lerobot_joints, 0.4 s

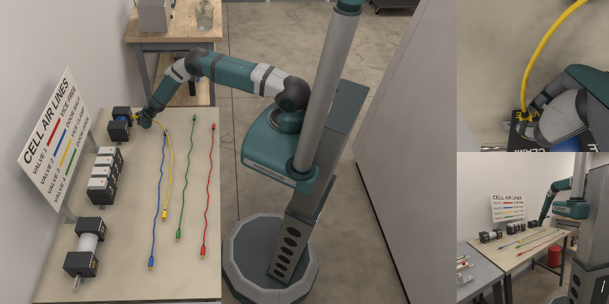R joints -4 81 65 -5 -158, 794 25 47, 95 -16 -27, -22 28 -93, 3, tips 17 35 124, 17 60 126, 6 45 63. Torso joints 852. Base. Camera -171 784 1107, 33 -57 -75, -86 -52 1
{"j1.pos": -4.1, "j2.pos": 81.4, "j3.pos": 65.2, "j4.pos": -5.4, "j5.pos": -158.1, "grip.pos": 3, "thumb_x.pos": 16.7, "thumb_y.pos": 34.8, "thumb_z.pos": 123.8, "index_x.pos": 16.7, "index_y.pos": 59.8, "index_z.pos": 125.5, "middle_x.pos": 6.4, "middle_y.pos": 44.9, "middle_z.pos": 62.5, "t1.pos": 852.5, "forward.pos": 0.0, "left.pos": 0.0, "turn_left.pos": 0.0}

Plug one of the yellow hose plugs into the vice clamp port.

{"j1.pos": -4.5, "j2.pos": 82.2, "j3.pos": 62.0, "j4.pos": -2.9, "j5.pos": -157.9, "grip.pos": 0, "thumb_x.pos": 21.0, "thumb_y.pos": 76.9, "thumb_z.pos": 99.8, "index_x.pos": 25.0, "index_y.pos": 17.7, "index_z.pos": 98.4, "middle_x.pos": 6.4, "middle_y.pos": 44.9, "middle_z.pos": 62.5, "t1.pos": 852.6, "forward.pos": 0.0, "left.pos": 0.0, "turn_left.pos": 0.0}
